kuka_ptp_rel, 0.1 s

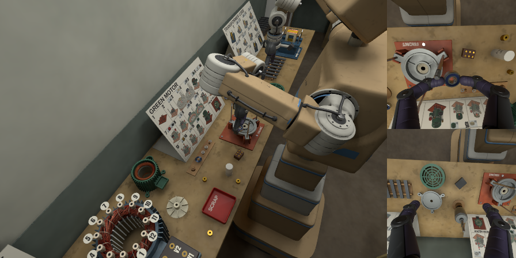R joints 127 34 -111 136 -69 20 100, 283 -228 219, 0 0 -100, 0 100 0, 126, tips 0 -72 146, 0 72 146. L joints 105 0 -111 112 -69 7 110, 291 90 114, 0 6 -100, 0 100 6, 26, tips 0 23 130, 0 -20 130. Torso joints 542. Base. Camera 99 709 862, 38 -54 -76, -87 -49 -9

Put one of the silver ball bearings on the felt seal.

L: PTP_REL {A1 -0.23, A2 -2.12, A3 0.38, A4 -2.47, A5 -0.33, A6 0.85, A7 -0.14}
L: GRIP(10.7)
